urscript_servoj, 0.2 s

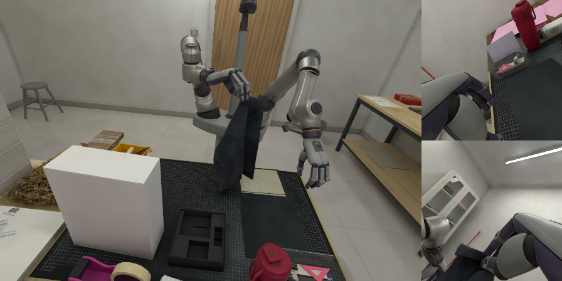R joints -28 44 59 75 44 -94, 566 209 416, 21 76 -61, 17 59 79, 0, tips 20 44 137, 23 61 140, 6 56 139, -12 52 134. L joints 18 25 106 -84 24 84, 571 477 161, 1 0 -100, -83 -56 -1, 50, tips 17 -18 137, 25 -84 138, 6 -85 138, -15 -86 134. Camera 1281 368 654, -81 -31 -50, -40 91 7
servoj([-0.4901, 0.7762, 1.0335, 1.3127, 0.7611, -1.6445]) # right
rq_move(255) # right
set_thumb([0.020, 0.044, 0.137]) # right
set_index([0.023, 0.061, 0.140]) # right
set_middle([0.006, 0.056, 0.139]) # right
set_ring([-0.012, 0.052, 0.134]) # right
servoj([0.3124, 0.4351, 1.8516, -1.4691, 0.4174, 1.4628]) # left
rq_move(134) # left
set_thumb([0.017, -0.018, 0.137]) # left
set_index([0.025, -0.084, 0.138]) # left
set_middle([0.006, -0.085, 0.138]) # left
set_ring([-0.015, -0.086, 0.134]) # left

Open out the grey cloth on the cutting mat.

servoj([-0.4897, 0.9010, 0.8878, 1.4154, 0.8989, -1.7108]) # right
set_thumb([0.022, 0.080, 0.118]) # right
set_index([0.021, 0.035, 0.127]) # right
set_middle([0.005, 0.042, 0.132]) # right
set_ring([-0.012, 0.053, 0.134]) # right
servoj([0.3128, 0.4354, 1.8510, -1.4668, 0.4163, 1.4609]) # left
rq_move(135) # left
set_index([0.025, -0.085, 0.138]) # left
set_middle([0.005, -0.084, 0.138]) # left
set_ring([-0.015, -0.085, 0.134]) # left
